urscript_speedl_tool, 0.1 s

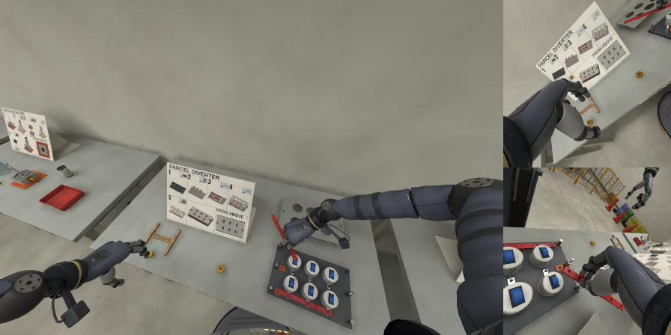R 152 683 240, -13 99 -1, -92 -13 -36, 1, tips 15 40 124, 24 56 125, 6 56 126, -10 42 56, -22 41 51. L -348 554 134, 0 100 0, -40 0 -92, 63, tips 15 -8 124, 24 -86 125, 6 -85 125, -10 -40 66, -22 -39 59. Base. Camera 798, 0 71 70, 100 0 0

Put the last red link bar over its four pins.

speedl(in_tool([0.156, -0.050, -0.015, 0.01, 0.11, -0.91]), a=5) # right
rq_move(255) # right
set_thumb([0.000, 0.000, 0.000]) # right
set_index([0.000, 0.000, 0.000]) # right
set_middle([0.000, 0.000, 0.000]) # right
set_ring([0.000, 0.000, 0.000]) # right
set_little([0.000, 0.000, 0.000]) # right
speedl(in_tool([0.000, 0.000, 0.000, 0.00, 0.00, 0.00]), a=5) # left
rq_move(87) # left
set_thumb([0.000, 0.000, 0.000]) # left
set_index([0.000, 0.000, 0.000]) # left
set_middle([0.000, 0.000, 0.000]) # left
set_ring([0.000, 0.000, 0.000]) # left
set_little([0.000, 0.000, 0.000]) # left
set_base([0.000, 0.000, 0.00])
